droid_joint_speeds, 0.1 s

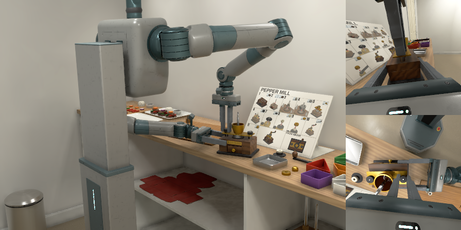R joints 95 20 -125 114 81 -58 -98, 487 -71 112, -1 0 -100, -24 97 0, 23. L joints 7 23 -46 97 107 -22 92, 492 -79 58, 39 -91 -9, -92 -40 0, 100. Torso joints 880. Base. Camera -841 -1401 607, 59 78 -22, 79 -61 -3

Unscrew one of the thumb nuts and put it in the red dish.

[0.09, -0.08, -0.14, 0.01, 0.03, 0.15, -2.00, 0.92, 0.00, 0.00, 0.00, -0.01, 0.01, 0.00, -0.01, 0.30, 0.002, 0.000, 0.000, 0.00]
